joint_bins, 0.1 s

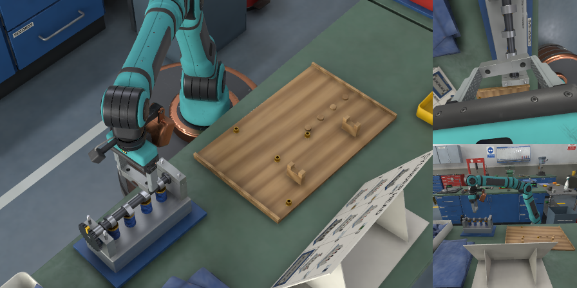R joints 74 19 62 0 99 -149, 275 -741 246, 0 0 -100, -97 26 0, 86. Camera 888 -1549 1533, -29 57 -77, 90 43 -2

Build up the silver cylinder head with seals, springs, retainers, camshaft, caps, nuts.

132 137 113 128 135 127 176
